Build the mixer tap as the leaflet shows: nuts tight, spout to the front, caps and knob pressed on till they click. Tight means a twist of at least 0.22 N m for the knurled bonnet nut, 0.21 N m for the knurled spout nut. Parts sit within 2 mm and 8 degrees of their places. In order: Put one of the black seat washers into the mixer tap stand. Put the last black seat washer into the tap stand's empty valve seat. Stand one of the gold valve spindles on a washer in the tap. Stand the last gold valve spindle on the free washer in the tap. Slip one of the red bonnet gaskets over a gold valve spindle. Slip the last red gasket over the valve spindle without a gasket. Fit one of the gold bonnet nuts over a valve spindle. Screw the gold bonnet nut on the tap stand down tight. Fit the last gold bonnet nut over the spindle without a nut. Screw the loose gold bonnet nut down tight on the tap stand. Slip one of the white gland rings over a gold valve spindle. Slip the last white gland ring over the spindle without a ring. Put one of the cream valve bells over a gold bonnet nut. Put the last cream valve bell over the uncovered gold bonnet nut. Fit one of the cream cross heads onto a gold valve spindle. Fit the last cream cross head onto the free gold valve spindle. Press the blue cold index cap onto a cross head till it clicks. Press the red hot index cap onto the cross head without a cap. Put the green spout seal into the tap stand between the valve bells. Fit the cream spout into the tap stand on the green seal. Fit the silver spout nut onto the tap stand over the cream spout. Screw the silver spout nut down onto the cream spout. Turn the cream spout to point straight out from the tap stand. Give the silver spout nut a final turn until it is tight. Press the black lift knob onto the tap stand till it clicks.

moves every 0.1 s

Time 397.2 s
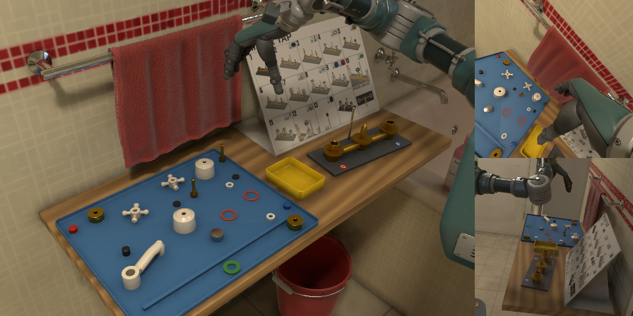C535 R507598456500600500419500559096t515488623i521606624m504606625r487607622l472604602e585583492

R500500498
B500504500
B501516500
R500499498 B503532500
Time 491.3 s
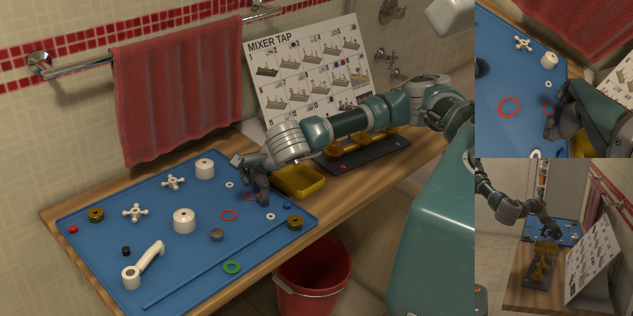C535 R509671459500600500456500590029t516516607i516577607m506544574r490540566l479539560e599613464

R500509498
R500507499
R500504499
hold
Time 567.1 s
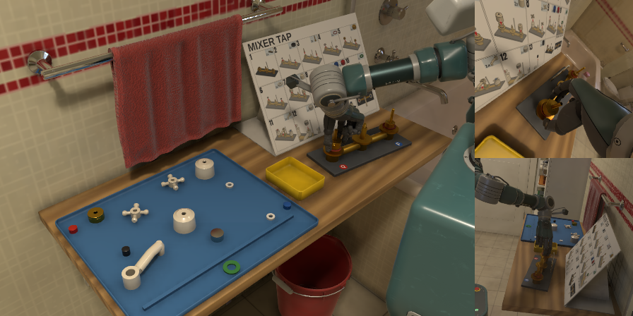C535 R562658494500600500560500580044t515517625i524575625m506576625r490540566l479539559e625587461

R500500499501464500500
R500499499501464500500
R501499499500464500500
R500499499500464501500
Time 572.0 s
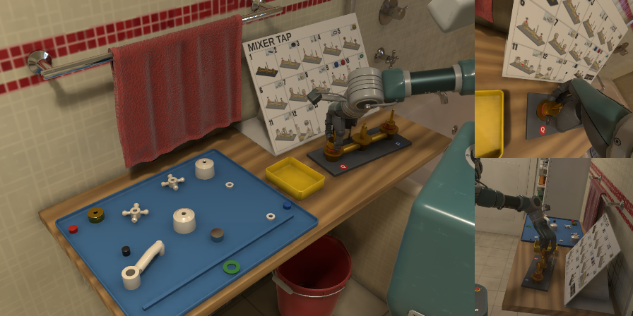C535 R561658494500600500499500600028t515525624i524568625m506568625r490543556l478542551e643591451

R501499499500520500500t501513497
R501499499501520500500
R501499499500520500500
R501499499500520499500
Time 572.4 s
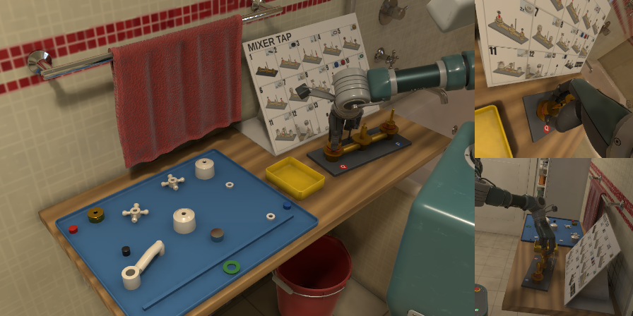C535 R562658494499600500527500596028t515525625i524568625m506568625r490543556l478542551e636589455

R501499499500520500500
R501499499500520500500
R501499498500520500500
R501500498500520499500
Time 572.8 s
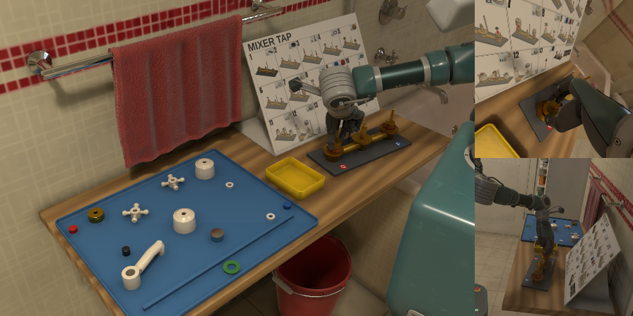C535 R562658494499600500553500585028t516525625i524568625m506568625r490543556l478542551e629588459

R501500498500520499500
R501499499500520500500
R501499499500520500500
R501499499500520500500
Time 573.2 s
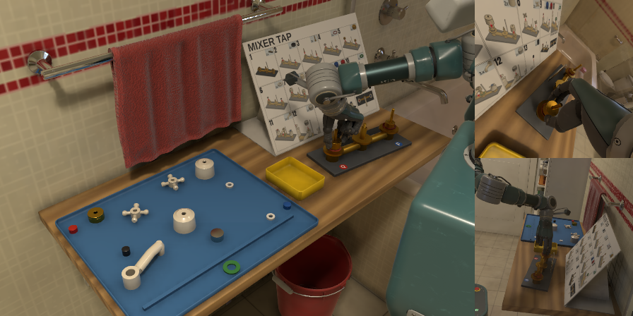C535 R562658494500600500574500567028t516525625i524568625m506567625r490543556l478542551e622587462

R501500499500520500500e482492505
R501500499500520500500m500496499
R501499499500520500500
R501499498500520500500
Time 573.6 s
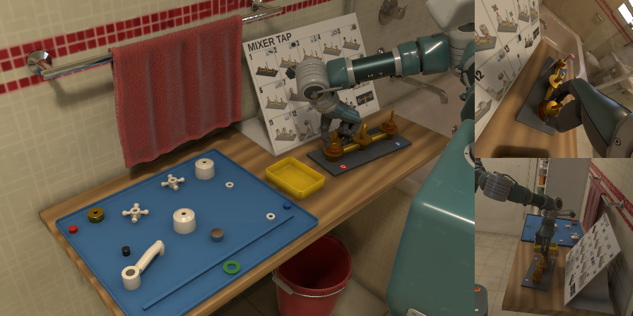C535 R562658494500600501590500544028t515525625i524568625m506567625r490543556l478542551e616585464

R501499498500519500500
R501499498499519500500
R501499498499519500500
R501499498500519500500
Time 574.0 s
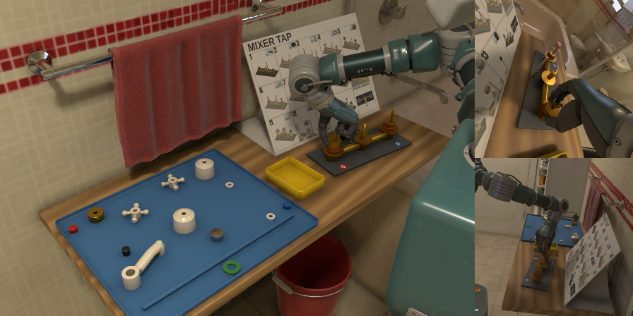C535 R562658494500600500598500518028t515525625i524568625m506567625r490543556l478542551e611585465

R501499498500517500500
R501499498500512500500
R501499499500508500500
hold
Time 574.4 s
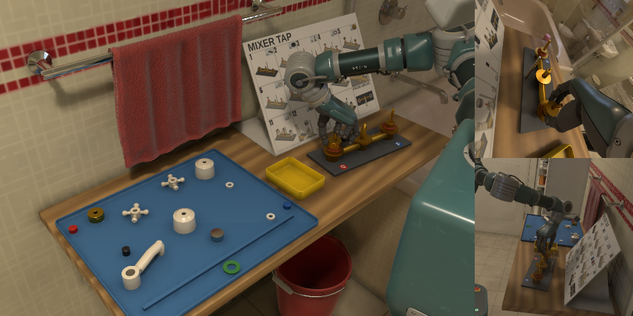C535 R562658494500600500600500502028t515525625i524567625m506567625r490543556l478542551e609585466

hold
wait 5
R501499498500503500500
R501499498500506500500
R501499498500511500500
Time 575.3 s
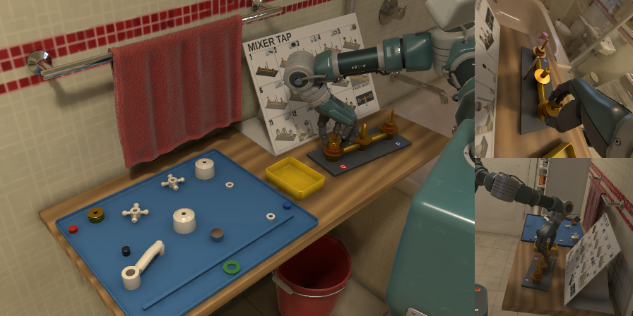C535 R562658494500600500600500497028t515525625i524567625m506567625r490543556l478542551e608585466

R501500498500514500500
R501500498500517500500e493499501
R501499498500519501500
R501499498500520501500
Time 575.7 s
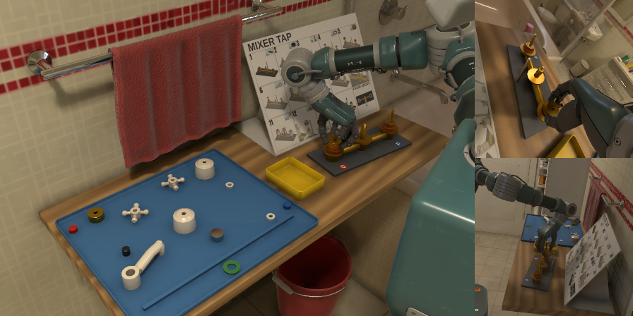C535 R562658494500600501597500475028t515525625i524567625m506567625r490543556l478542551e606585466

R501499498500520500500
R501499498500519500500
R501499498500519501500
R501499498500519501500
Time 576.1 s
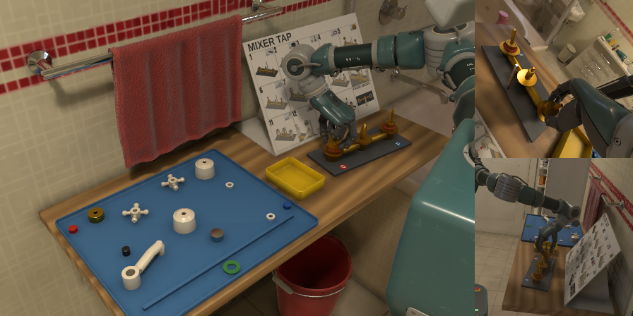C535 R562658494500600501586500449028t515524625i524567625m506567625r490543556l478542551e605586467

R501499498500520500500
R500499498500520500500
R500499498500520501500
R500499497500520501500
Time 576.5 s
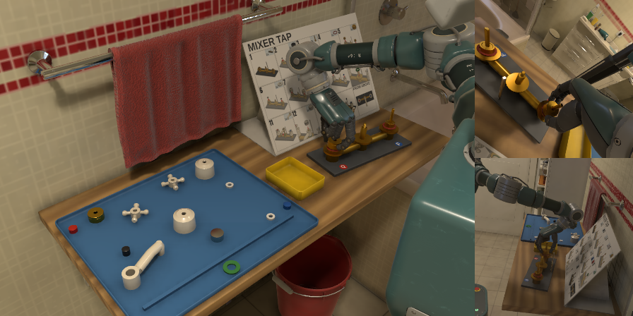C535 R562658494501600500569500427028t515524625i524567625m506567625r490543556l478542551e605587467

R500499497500520501500
R500499498500519501500
R501499498500519501500
R500499498500520500500
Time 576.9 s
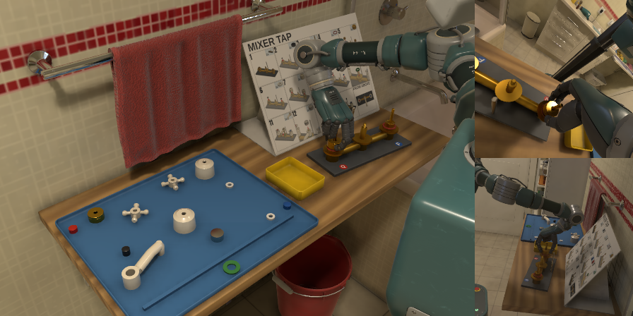C535 R562658494500600500547500412028t515524625i524567625m506567625r490543556l478542551e607588466

R500499498500520500500
R500499498500520501500
R501499497500519501500
R500499498500519501500
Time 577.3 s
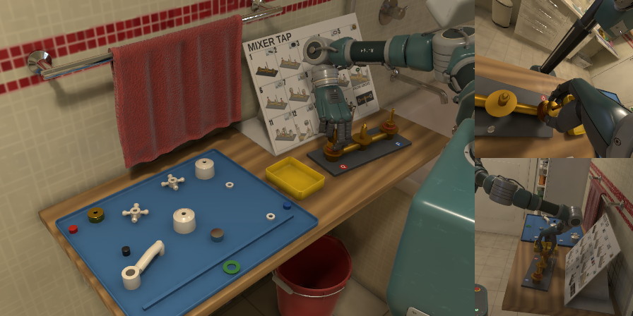C535 R562658494501600500521500402028t514524625i524567625m506567625r490543556l478542551e610589466

R500499498500520501500
R500499498501520501500
R501499498501520501500
R500499498500520501500
